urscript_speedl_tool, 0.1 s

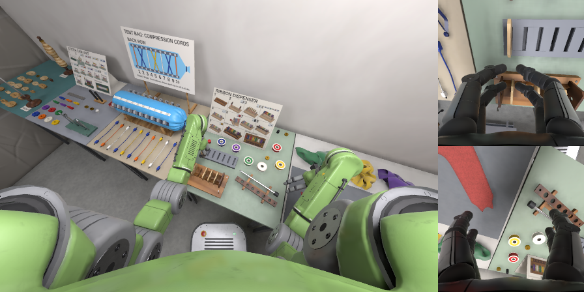R 385 663 202, 0 100 0, -100 0 0, 126, tips 18 -74 147, 18 74 147, -18 74 147, -18 -74 147. L -112 727 423, -6 100 1, 92 6 -38, 15, tips 18 16 146, 18 -15 146, -18 -15 146, -18 15 146. Base. Head 0 57. Camera 830, 0 84 54, 100 0 0

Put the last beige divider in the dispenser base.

speedl(in_tool([0.000, 0.000, 0.000, 0.00, 0.00, 0.00]), a=5) # right
rq_move(0) # right
set_thumb([0.000, 0.000, 0.000]) # right
set_index([0.000, 0.000, 0.000]) # right
set_middle([0.000, 0.000, 0.000]) # right
set_ring([0.000, 0.000, 0.000]) # right
speedl(in_tool([0.146, -0.011, 0.018, -0.17, 0.03, 0.01]), a=5) # left
rq_move(223) # left
set_thumb([0.000, 0.000, 0.000]) # left
set_index([0.000, 0.000, 0.000]) # left
set_middle([0.000, 0.000, 0.000]) # left
set_ring([0.000, 0.000, 0.000]) # left
set_base([0.000, 0.000, 0.00])
set_head([0.00, 0.00])
